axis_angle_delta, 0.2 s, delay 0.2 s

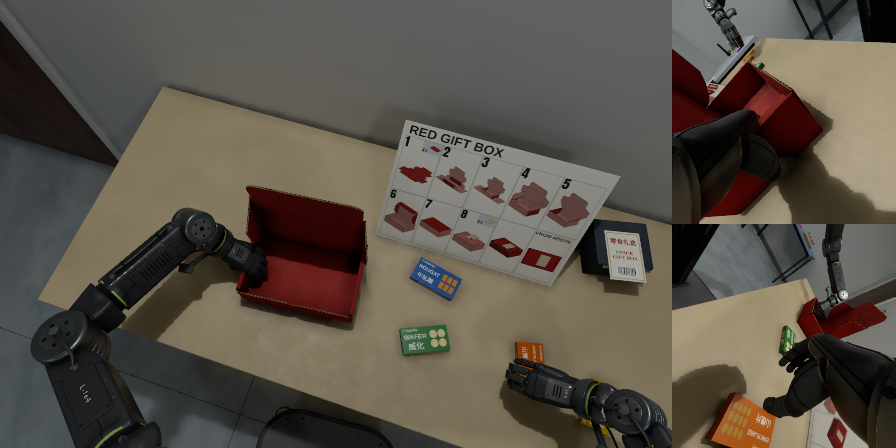R 374 -342 93, 28 4 -96, -1 100 4, 45, tips 13 11 104, 18 68 106, 3 68 105, -10 69 102, -23 70 92. L 473 268 13, 0 0 -100, 10 99 0, 3, tips 12 -32 103, 14 -48 103, 3 -48 103, -11 -48 102, -23 -50 92. Base. Camera 223 2 1027, 38 10 -92, 24 -97 0

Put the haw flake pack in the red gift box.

right position: 0.0 0.0 0.0; rotation: -1.00 -0.05 -0.09 0.1; gripper: 4.5; thumb: 0.0 -0.1 0.0; middle: 0.0 -0.1 0.0; ring: 0.0 0.0 0.0; little: 0.0 -0.1 0.0
left position: 0.0 0.0 -0.1; gripper: 0.0; thumb: 0.4 -2.7 -1.4; index: 0.3 1.6 -0.8; middle: 0.1 0.4 -0.2; ring: 0.1 0.4 -0.2; little: 0.0 0.0 0.0
base: 0.5 -4.8 2.0
